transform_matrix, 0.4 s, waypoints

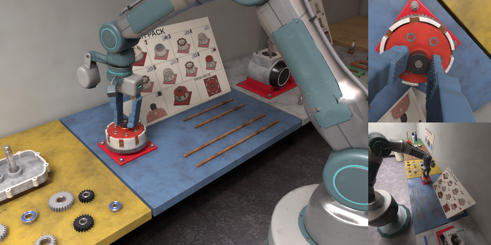R 631 125 93, 9 4 -100, 94 33 10, 30. Base. Camera -58 589 584, 59 -62 -52, -72 -69 1
matrix: -0.335 0.938 0.088 0.631 0.942 0.333 0.036 0.125 0.004 0.095 -0.995 0.093; gripper: 0.030
base: 0.000 0.000 0.000

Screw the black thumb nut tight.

matrix: -0.262 0.961 0.093 0.632 0.965 0.260 0.027 0.124 0.001 0.097 -0.995 0.093; gripper: 0.000
